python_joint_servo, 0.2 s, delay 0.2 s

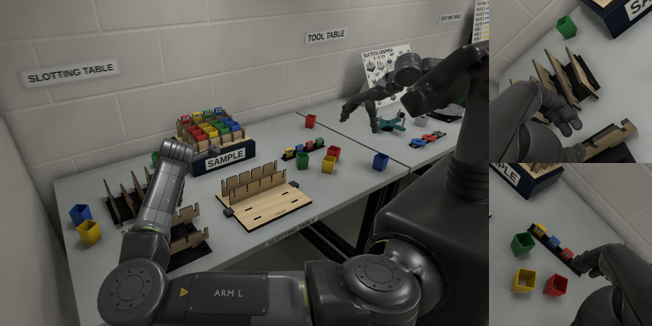R joints 8 112 14 120 95 -61 37, 425 -364 204, 0 0 -100, 100 0 0, 96, tips 15 -12 123, 21 106 124, 4 106 125, -13 107 122, -28 104 102. L joints 88 49 -71 95 64 -73 38, 594 234 104, 1 -1 -100, -99 14 -1, 14, tips 15 -32 125, 24 -62 126, 6 -61 125, -10 -41 66, -22 -39 59. Torso joints 228. Base. Camera -41 518 634, 65 -55 -53, -65 -76 -1
right.servo_j([0.133, 1.950, 0.241, 2.086, 1.660, -1.071, 0.654])
right.gripper.move(0.096)
right.move_thumb(0.015, -0.012, 0.123)
right.move_index(0.021, 0.106, 0.124)
right.move_middle(0.004, 0.106, 0.125)
right.move_ring(-0.013, 0.107, 0.122)
right.move_little(-0.028, 0.104, 0.102)
left.servo_j([1.537, 0.858, -1.238, 1.663, 1.113, -1.273, 0.655])
left.gripper.move(0.014)
left.move_thumb(0.015, -0.032, 0.125)
left.move_index(0.024, -0.062, 0.126)
left.move_middle(0.006, -0.061, 0.125)
left.move_ring(-0.010, -0.041, 0.066)
left.move_little(-0.022, -0.039, 0.059)
torso.move(0.228)
base.move(0.000, 0.000, 0.000)

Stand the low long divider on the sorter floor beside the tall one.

left.servo_j([1.497, 0.923, -1.218, 1.587, 1.160, -1.215, 0.525])
left.gripper.move(0.015)
